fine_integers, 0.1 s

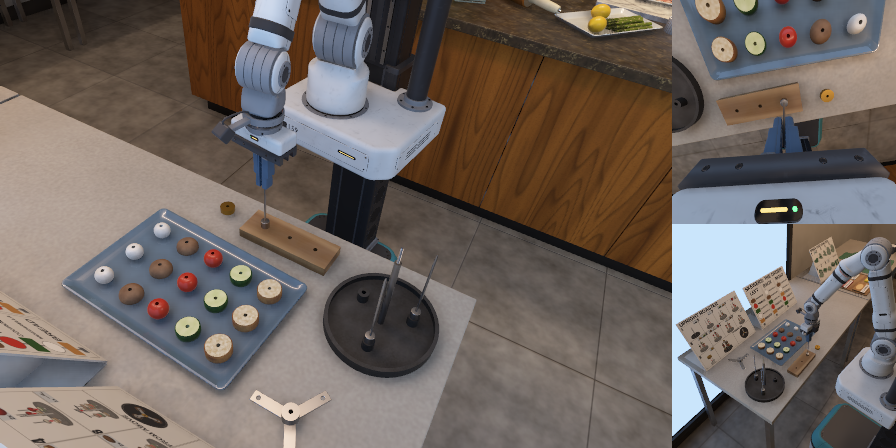R 418 82 147, 0 0 -100, 0 -100 0, 4. Base. Camera 931 534 708, -63 -35 -70, -57 82 10
41800,8244,14700,31393,-6,-32,402,0,0,0

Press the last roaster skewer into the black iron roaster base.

41799,8236,14695,31400,-12,-32,27,17,0,0
